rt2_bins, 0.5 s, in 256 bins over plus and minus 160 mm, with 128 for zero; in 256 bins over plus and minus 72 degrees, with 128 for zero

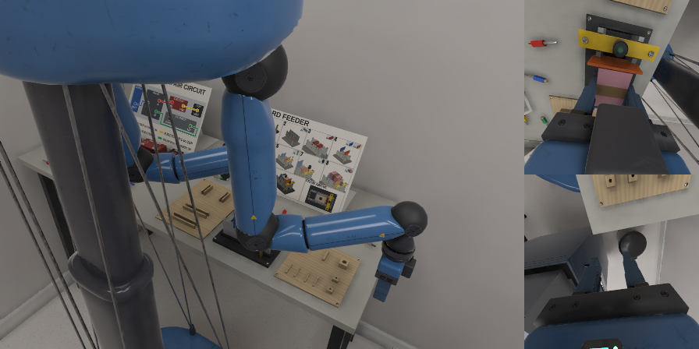R 229 -519 130, 0 0 -100, 100 0 0, 40. L 301 -103 106, 0 0 -100, -100 0 0, 50. Base. Camera -444 -525 855, 73 39 -57, 50 -86 5

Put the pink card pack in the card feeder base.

0 128 128 128 128 128 128 145 128 128 119 128 128 128 146 128 128 128
